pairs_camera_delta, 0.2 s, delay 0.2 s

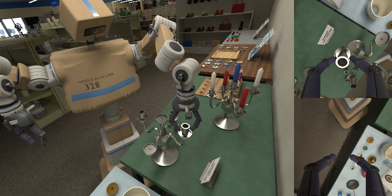R -421 168 544, 13 84 52, 97 0 -24, 36, tips 0 -27 146, 0 26 146. L 149 116 556, 13 84 53, -99 7 13, 37, tips 0 27 146, 0 -27 147. Base. Camera 637, -12 -84 -53

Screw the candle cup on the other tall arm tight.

R: position x=+0 y=+0 z=+0 index index_x=+0 index_y=+1 index_z=+0 | L: position x=+0 y=+0 z=+1 rotation rx=-0.2 ry=-2.1 rz=-1.3 grip=+1 thumb thumb_x=+0 thumb_y=+0 thumb_z=+0 index index_x=+0 index_y=+0 index_z=-1 | base forward=+0 left=+0 turn_left=+0.0
